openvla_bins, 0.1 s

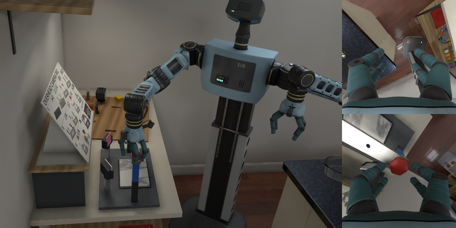R -146 158 1242, -9 88 46, 66 40 -64, 53, tips 19 -35 131, 19 34 131, -19 34 131, -19 -34 131. L 426 66 1214, -9 88 46, -89 -28 37, 60, tips 19 38 131, 19 -38 131, -19 -37 131, -19 38 131. Base. Camera 978, 9 -88 -46

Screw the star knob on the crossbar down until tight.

130 129 127 130 99 111 120 128 128 128 128 128 128 128 128 128 128 128 128 128 128 128 128 128 128 138 128 128 128 128 128 128 128 128 128 128 128 128 128 128 128
